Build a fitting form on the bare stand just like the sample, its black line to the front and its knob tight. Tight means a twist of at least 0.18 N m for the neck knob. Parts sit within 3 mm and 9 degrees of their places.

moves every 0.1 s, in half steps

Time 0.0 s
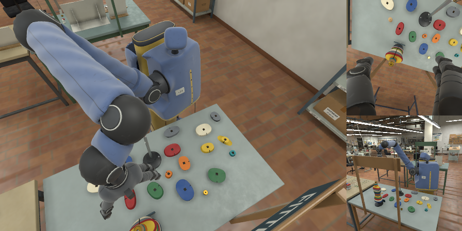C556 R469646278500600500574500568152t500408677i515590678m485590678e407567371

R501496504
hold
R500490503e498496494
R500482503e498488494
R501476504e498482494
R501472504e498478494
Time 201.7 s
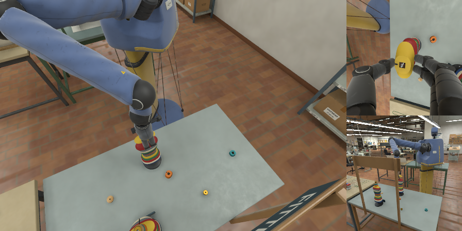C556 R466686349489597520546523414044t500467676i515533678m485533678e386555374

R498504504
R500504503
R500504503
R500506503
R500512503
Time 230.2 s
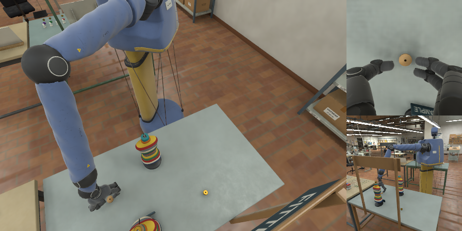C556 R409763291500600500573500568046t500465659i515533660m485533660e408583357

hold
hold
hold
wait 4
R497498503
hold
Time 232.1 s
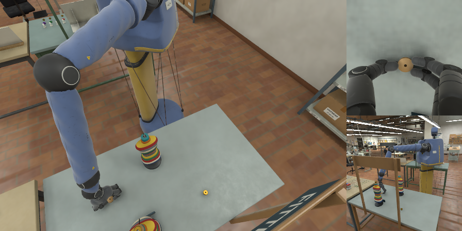C556 R409771291500600500573500568028t500475659i515525661m485526661e414589354

Rt500498499i500500499m500500499
Rt500500497i500499497m500499497
R500494503t500503498i500496498m500496498
R501478502i500497499m500497499
R503454503t500504499
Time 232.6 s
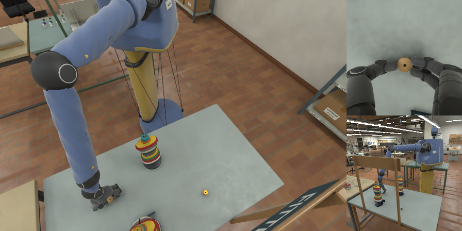C556 R409768291499600500573500568028t500474658i515524660m485525660e413587354

R508420509i500496499m500496499
R517394517t500505498
R526384525502498499500t500506498
R536384533502496499500i500495498m500495498
R542384538502496499500t500507497i500494497m500494497
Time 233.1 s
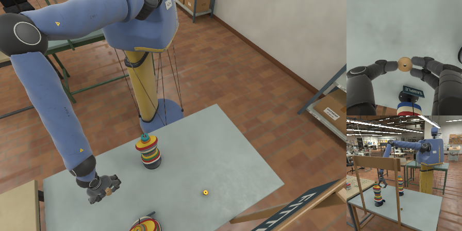C556 R416739297500600499572501569027t500475658i515524660m485525660e398565364

R548384538503494500500
R550388541503494500500
R553390544503494500500t500509496i500493497m500493497e476446533
R550392547502494499500
R548392548502494499500
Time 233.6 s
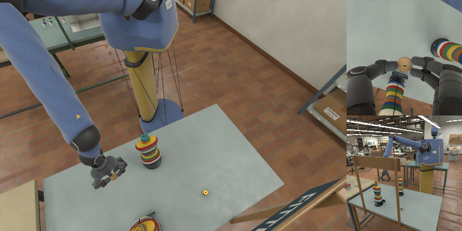C556 R429708309500600498568502574027t500475659i515524660m485525660e389544376

R551394551503494500500
R559398555504494499500
R562402558504494499500
R563404562503494500500
R565410568503494500500e494466526
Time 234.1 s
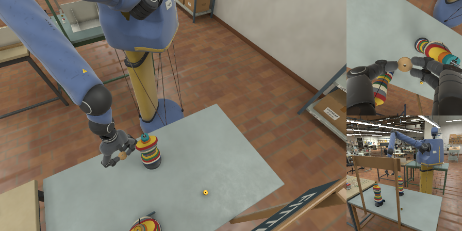C556 R446681324499600499563502578027t500475659i515524660m485525660e385527388

R568420574503494497500
R570446580
R568476584503498500500
R558518574
R542546559
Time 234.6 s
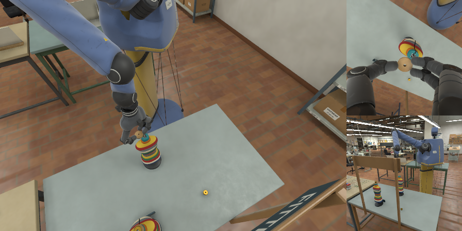C556 R462675345499600499561501579027t500475659i515524660m485525660e385523391

R525542539
R515524524
R509508514
hold
hold
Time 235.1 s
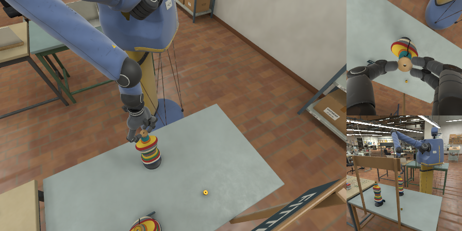C556 R465680349500600500561500579027t500475659i515524660m485525660e387526387

R500498503
hold
hold
hold
hold
hold
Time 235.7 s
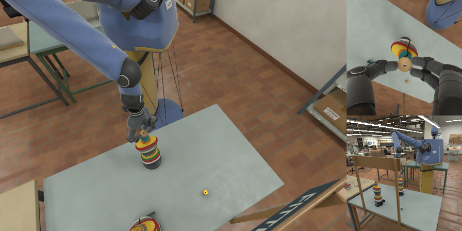C556 R465680349500600500561500579027t500475659i515524660m485525660e387527387

R500498506498500501500
R500502506495500504500
R498506504
R500508503
R500508503
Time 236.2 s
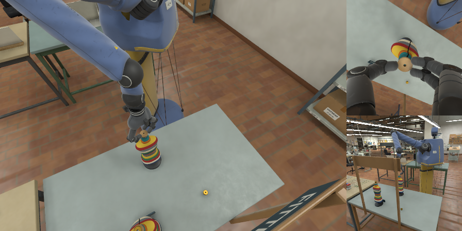C556 R465682349498600498561503579027t500475659i515524660m485525660e388527386

R500508503
R500508503
R500508503497500500500
R500508503
R500508503
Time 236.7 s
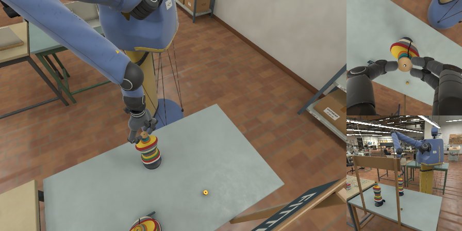C556 R465685349498600497561503579027t500475659i515524660m485525660e389528384

R500508503
R500508503
R501508502t500506497i500494498m500494498
R501504502t500502499i500498499m500498499
Rt500499500i500501500m500501500
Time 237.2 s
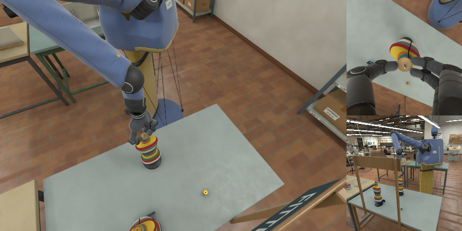C556 R465688349498600497561504579028t500474659i515524660m485525660e389530383

Rt500498500i500502500m500502500
Rt500496500i500504500m500504500
Rt500494500i500506500m500505500
hold
hold
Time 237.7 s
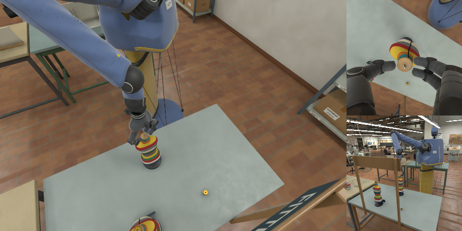C556 R465688349498600497561504579039t500468659i515530660m485530660e389530383

hold
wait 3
R506480498
R516464491
R546454474
R577454458
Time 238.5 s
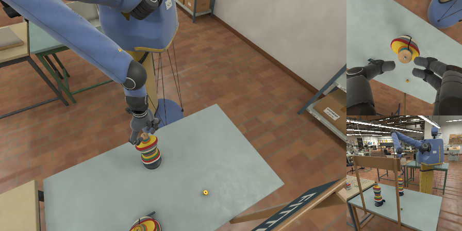C556 R470681346499600497561503579040t500468659i515531660m485530660e391529383

R593474445501496502500
R597500439501492502500
R597530441500478500500
R594556447500464500500
R586572453500454500500e570600431
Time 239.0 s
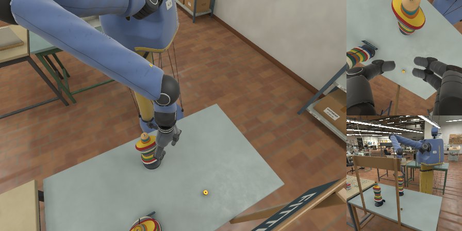C556 R496685330498600499547502588040t500468659i515531660m485530660e408544365

R579580454499448498500e566606439
R572586458499444498500e563608447
R567592462499444498500e561614454
R566592463499444498500e557620462
R563592463499444498500e555634469
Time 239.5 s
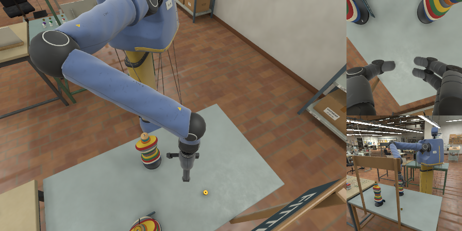C556 R517709318500600500497500600040t500468659i515531660m485530660e425574351

R563594463497444500500
R566596463496444498500
R564598464497444500500
R566596463497446500500
R564598467497454500500
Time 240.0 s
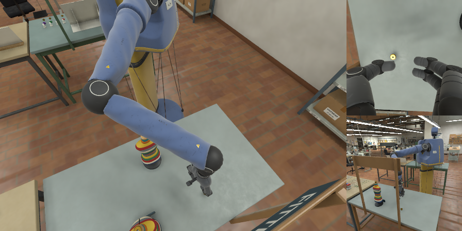C556 R535737306500600502447499584040t500468659i515531660m485530660e443612348

R559596471496466501500
R546588477496480501500
R533576483494490500500
R518554490
R506534498
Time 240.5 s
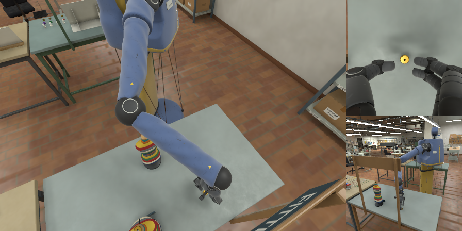C556 R547760300499600501432499574040t500468659i515531660m485530660e460634352

R500512500
hold
hold
hold
hold
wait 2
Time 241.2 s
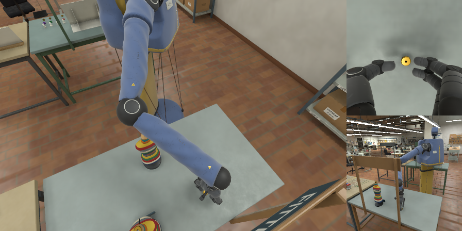C556 R547762300500600500432500574040t500468659i515531660m485530660e461635352

R497496503
hold
hold
hold
R498508504
R497522505502500499500
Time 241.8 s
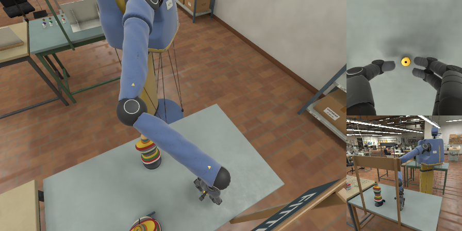C556 R547763300500600500432500574040t500468659i515531660m485530660e461635352

R497526505
R495524504
R497516503
R498508504t500507500i500496500m500496500
Rt500515500i500488500m500488500
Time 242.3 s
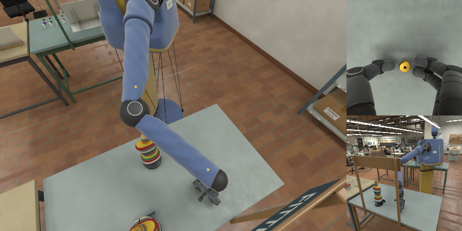C556 R547770300500600501432500574038t500470659i515530660m485530660e462639353

Rt500513500i500488500m500488500
Rt500508500i500489500m500489500
Rt500496499i500500499m500500499
Rt500498497i500499497m500499497
Rt500503496i500498497m500497497
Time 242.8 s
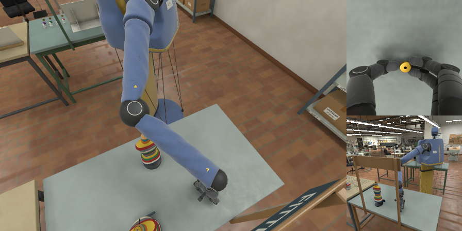C556 R546770300500600500432500574021t500477658i515520660m485521660e462639354

Rm500497498
R500492503t500506498i500496499m500495499
R495478504i500495499
R491458505m500495499
R478426511500496500500t500505499i500495499m500494498
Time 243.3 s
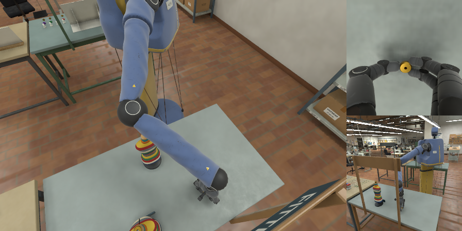C556 R546766301500600500432500574017t500480657i515519659m485519660e460636353

R464398520500492500500
R450388524500480500500t500506498i500495498
R440386528500466500500
R435390531503452500500
R432394531504440502500
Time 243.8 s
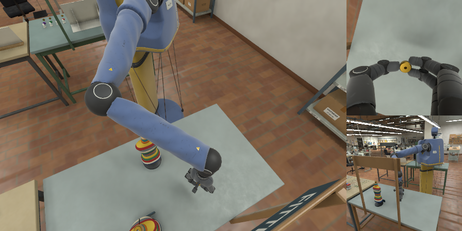C556 R533738307501600499416501554017t500480658i515519660m485519660e440608348

R432398531503436500500
R431400532503436500500
R427400538503436500500
R426402542503436500500
R423406542503436500500
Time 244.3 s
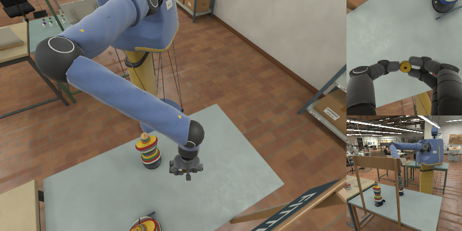C556 R513711317500600499400500495017t500480658i515519660m485519660e424570352

R423408542503436500500e455384540
R419414547503436500500e453388547
R418420551503436500500e454390554
R414424557501436502500
R414430562501438502500
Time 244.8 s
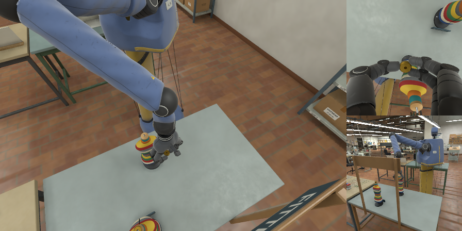C556 R491689330500600499421499439017t500480658i515519660m485519660e411536367

R411440568503446500500
R410452571503456500500
R416468565503472500500e455446562
R427484554503486500500
R449498535
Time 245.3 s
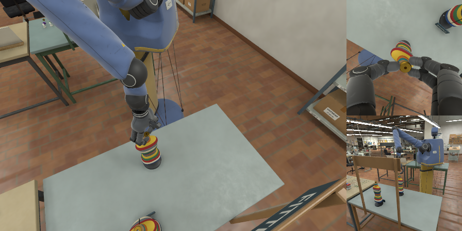C556 R468678347500600499447499415017t500480658i515519660m485519660e399516386

R471504519
R489504509
hold
R501496504
hold
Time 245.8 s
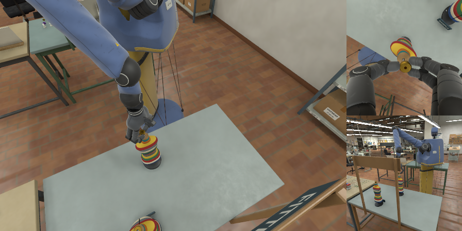C556 R464680349500600500447500415017t500480658i515519660m485519660e397515388

hold
hold
hold
hold
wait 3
R503498503
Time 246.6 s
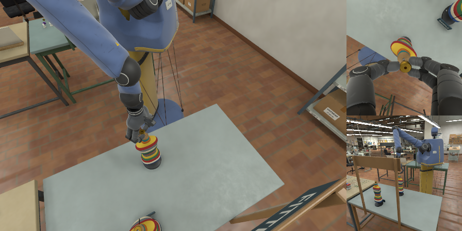C556 R464679350500600500447500415017t500480658i515519660m485519660e397515388

hold
hold
hold
R501498504i500494498m500494498
R502502506
R504506507
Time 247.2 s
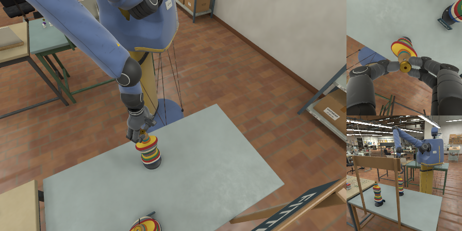C556 R465680350500600500447500415017t500480658i515519660m485519660e398515387

R502508506498498501500
R501508502
R501508502
R500508503
R498508504
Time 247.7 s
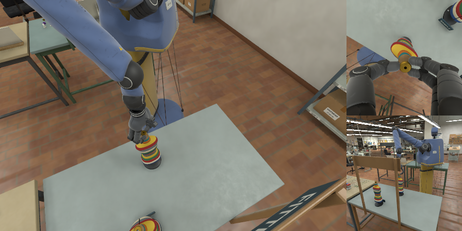C556 R465683350499600500448499415017t500480658i515519660m485519660e399517385

R498506504
R500502503
hold
hold
R500498503499542498500t500507497i500493497m500493497
